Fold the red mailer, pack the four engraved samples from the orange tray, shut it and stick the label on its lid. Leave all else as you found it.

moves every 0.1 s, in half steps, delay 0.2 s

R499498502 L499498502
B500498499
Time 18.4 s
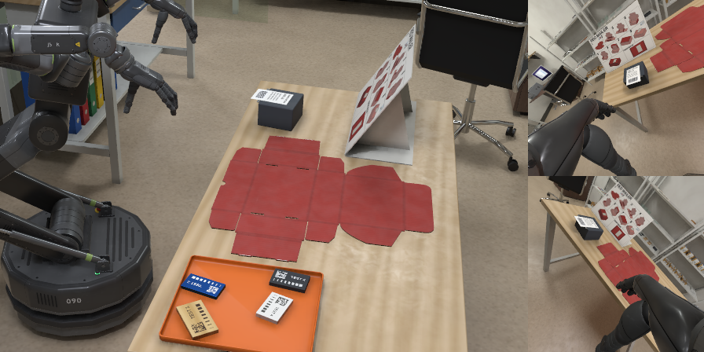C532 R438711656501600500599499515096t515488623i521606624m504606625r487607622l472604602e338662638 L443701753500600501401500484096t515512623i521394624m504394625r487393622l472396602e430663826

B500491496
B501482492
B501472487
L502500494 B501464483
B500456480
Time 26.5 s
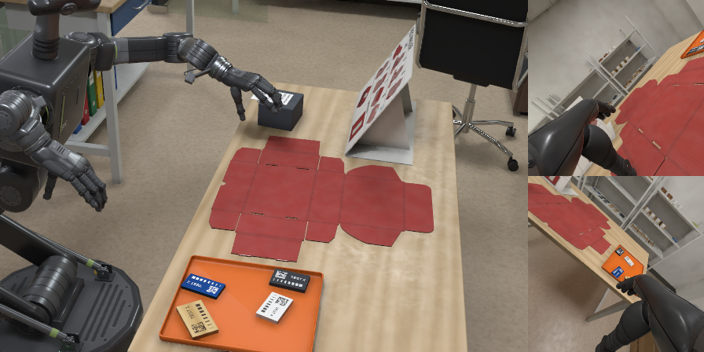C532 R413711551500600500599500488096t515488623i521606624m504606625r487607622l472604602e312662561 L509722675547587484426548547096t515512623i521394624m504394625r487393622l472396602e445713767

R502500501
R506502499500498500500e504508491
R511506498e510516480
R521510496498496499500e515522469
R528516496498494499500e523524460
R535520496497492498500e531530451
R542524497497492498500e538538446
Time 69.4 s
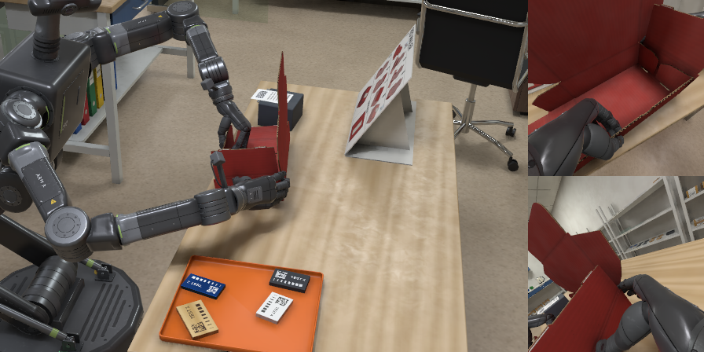C532 R510731607501536593599489503096t516492622i521605625m504605625r488605622l472602603e410732546 L489745661474591468405483528000t515462623i521449624m505449624r488452619l473448610e451688758

Rt500501500 Li497516492r500502499
Rm500498500
hold
Ri502495502
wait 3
Rt500501501i502497501
hold
Rm501500500
Ri503498501
hold
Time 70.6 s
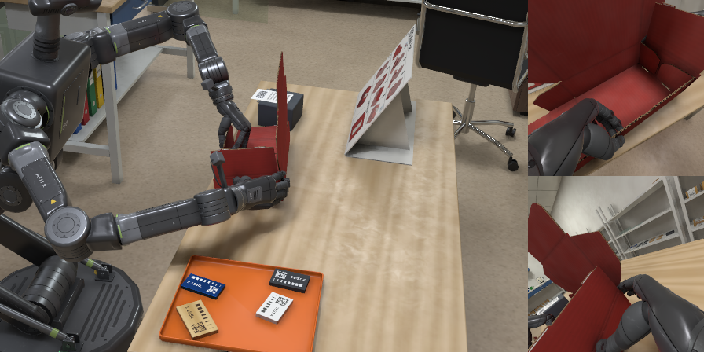C532 R510731607501536593599489503096t516493623i521603625m505604625r488605622l472602603e410732546 L489746661474591468405483528000t516462623i523449624m505449624r488452619l473448610e451688758

Rm500501500
Ri503498501 Lr501503498
Rm499500500
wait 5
Ri502498501
hold
hold
hold
hold
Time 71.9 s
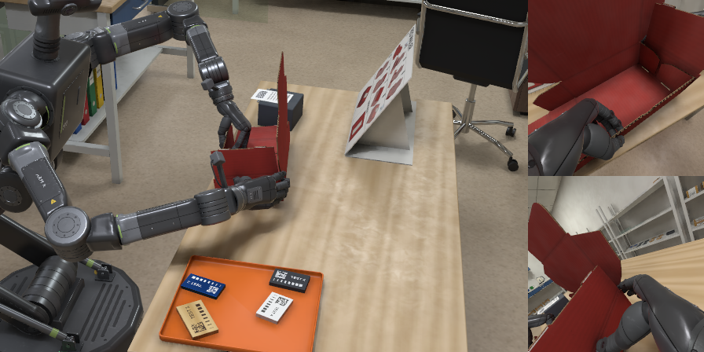C532 R510731607501536593599489503096t516493623i521605624m504605625r488605622l472602603e410732546 L489746661474591468405483528000t516462623i523449624m505449624r489452619l473448610e451688758

Ri503497501
hold
hold
Rm501499500
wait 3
Rm500499500 Lt503466483i496517492
hold
hold
Rm499499501
Ri503497501
hold
Rm500499500
Rt501500500
hold
hold
Ri503496501
Ri503495501
Ri503494502m500498500
Ri503494502
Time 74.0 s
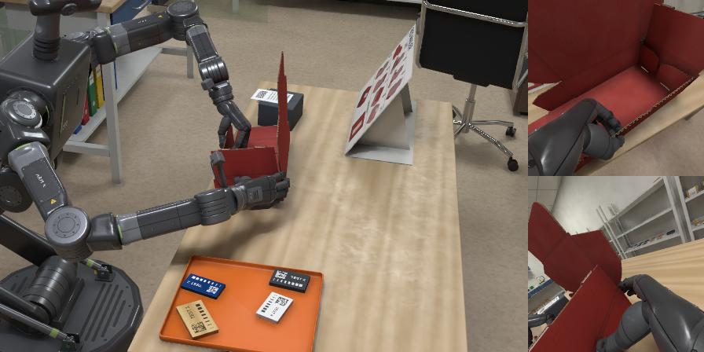C532 R510731607501536593599489503096t516493623i521604624m504605625r488605622l472602603e410732546 L489746661475591468405483528000t516462623i522449624m505449624r489452619l473448610e451688758

Ri502492502
hold
Ri502492502
Ri502492502
Rt502501500i502491502m500501500
Ri502490502
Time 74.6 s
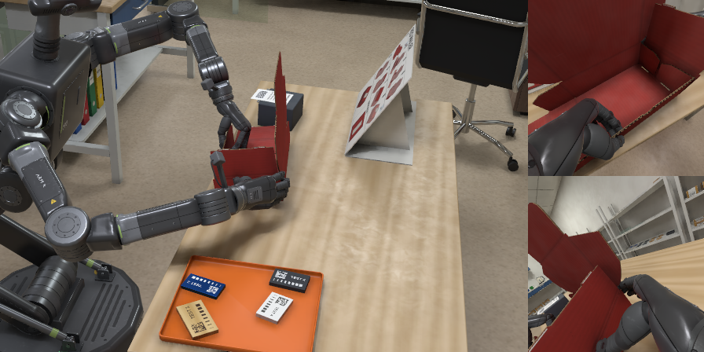C532 R510731607501536593599489503095t515492623i521602625m504604625r488605622l472602603e410732546 L489746661474591468405483528000t516462623i522449624m505449624r489452619l473448610e451688758

Ri502490502
Ri502489503
Ri502490503
Ri502491502
Ri502492501
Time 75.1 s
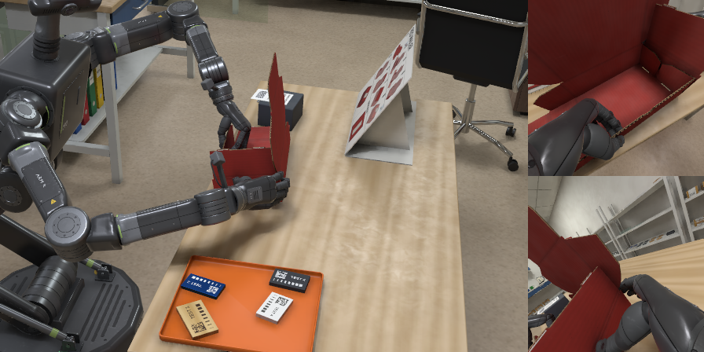C532 R510731606501536593599489503094t516492623i521598627m504605625r488605622l472602603e410732546 L488746661474591468406483528000t516462623i522449624m505449624r489452619l473448610e451688758

Ri501495501
Ri502499500
Ri502502499 Lt503466482i498515492m499504498
Ri502504499
Ri502506498
Ri502507498
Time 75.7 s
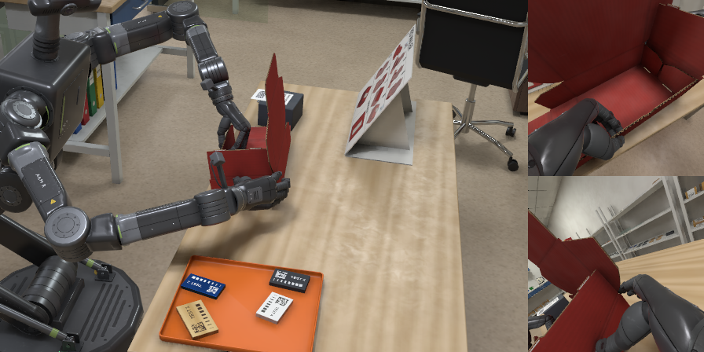C532 R510731606501535593599489503092t516493623i521595627m504605625r488605622l472602603e410732546 L488746661474591468406483528000t515463623i521450624m504449624r489452619l473448610e451688758

Ri501508497
Ri500508497
Ri500508497
Rt503500500i500508497
Ri500508497
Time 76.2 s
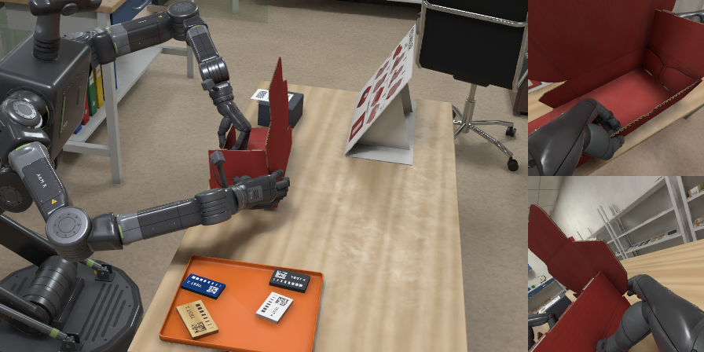C532 R510731607500536593599489504094t516493623i522600626m504605625r488605622l472602603e411732547 L488746661474591469406482529000t515462623i521449624m504449624r489452619l473448610e451688758

hold
hold
Ri499504498
hold
hold
Ri500503499
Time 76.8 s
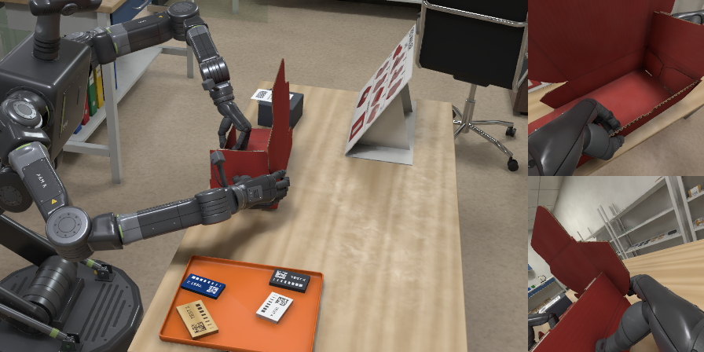C532 R510731607500536593599489504096t517493623i521605624m504605625r488605622l472602603e411732547 L489746661473591469406482529000t515462623i521449624m504449624r489452619l473448610e451688757

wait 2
Rt501500500
Ri501499500
Ri501498501
Ri501498501
Ri500498501
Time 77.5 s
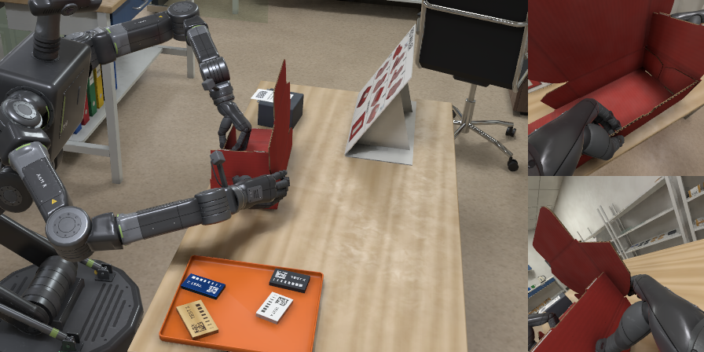C532 R510731607500536593599489504096t517493623i521607623m504605625r488605622l472602603e411732547 L489746661473591469406482529000t515462623i521449624m504449624r488452619l473448610e451688757

Ri500497501
hold
Rt500501500i500498501
hold
hold
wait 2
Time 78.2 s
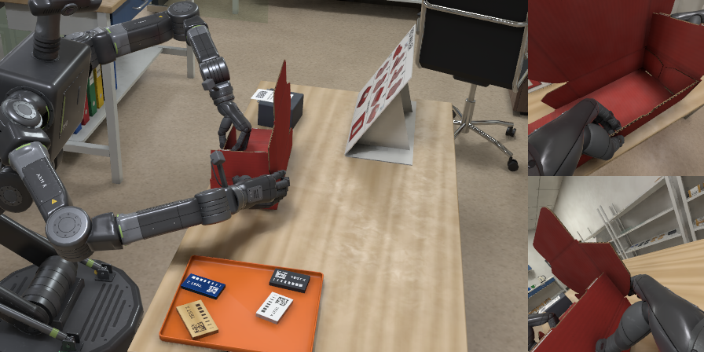C532 R510731607500536593599489504096t517493623i521603625m504605625r488605622l472602603e411732547 L489746661473591469406482529000t515462623i521449624m504449624r488451619l473448610e451688757

hold
Ri500501500
hold
Rt500500501i500502499
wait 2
Lr501504497
hold
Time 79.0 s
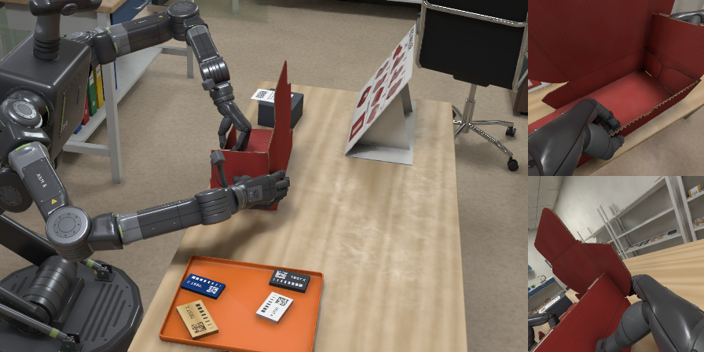C532 R510731607500536593599489504096t516493623i521605624m504605625r488605622l472602603e411732547 L489746661473591469406482529000t515462623i521449624m504449624r488451619l473448610e451688757

Rt500500499
Ri500499500 Lr500503498
Ri499498500
Ri499497501
Ri500496501
Ri500494502
hold
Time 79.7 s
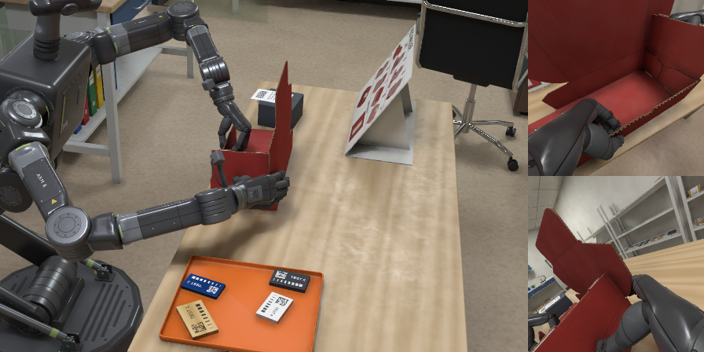C532 R510731607500536593599489504096t516493623i520604624m504605625r488605622l472602603e411732547 L489746661473591469406482529000t515462623i521449624m504449624r489451618l473448610e451688757

Ri500495501
Ri500496501
Rt501500500i500496501
hold
Ri500496501
hold
Ri501497501
